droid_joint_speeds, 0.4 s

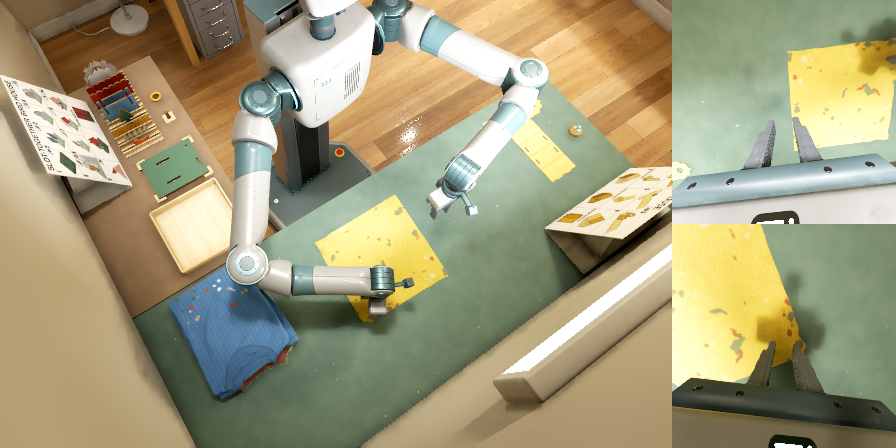R joints 80 47 -91 96 80 -82 1, 631 -301 55, 2 -2 -100, 76 -65 3, 31. L joints 93 19 -91 101 -88 89 -106, 570 18 182, 0 0 -100, -15 -99 0, 32. Torso joints 709. Base. Camera 750 -570 1452, -26 24 -94, 66 75 1

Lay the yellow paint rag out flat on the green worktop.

[-0.09, 0.00, 0.01, -0.06, -0.03, 0.07, 0.14, 0.76, 0.00, 0.00, 0.00, 0.00, 0.00, 0.00, 0.00, 0.75, 0.000, 0.000, 0.000, 0.000]
